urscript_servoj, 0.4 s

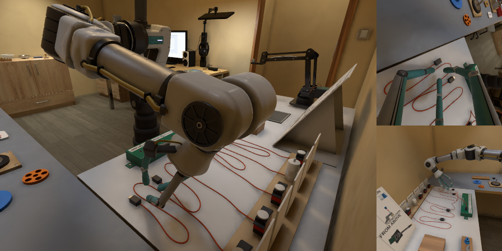R joints 102 43 -115 49 -75 114 56, 534 -412 44, -60 -7 -80, -50 81 30, 27, tips 0 -20 200, 17 9 199, -17 10 199. Torso joints 256. Camera 822 -641 358, -58 71 -40, 77 64 1
servoj([1.7800, 0.7451, -2.0024, 0.8480, -1.3165, 1.9823, 0.9810])
rq_move(216)
set_thumb([0.000, -0.020, 0.200])
set_index([0.017, 0.009, 0.199])
set_middle([-0.017, 0.010, 0.199])
set_torso([0.256])

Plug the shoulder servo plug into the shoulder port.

servoj([1.7830, 0.7675, -2.0029, 0.8727, -1.3204, 1.9768, 0.9874])
set_middle([-0.016, 0.010, 0.199])
